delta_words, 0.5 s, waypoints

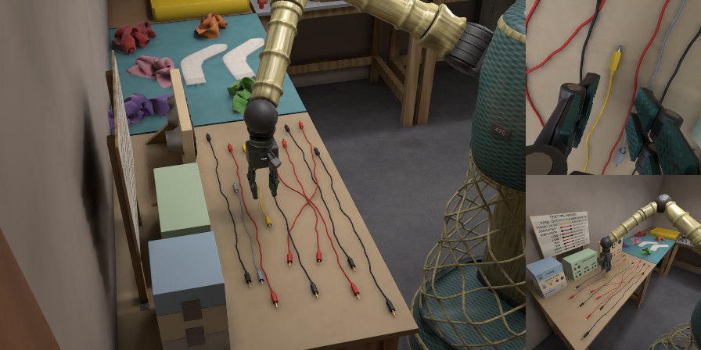R -34 1087 1423, 0 100 0, -98 0 -20, 40. Base. Camera 1193, -2 59 81, 100 3 0

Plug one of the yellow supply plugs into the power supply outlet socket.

R right 3 down 28 near 2 ccw 1 B500500500
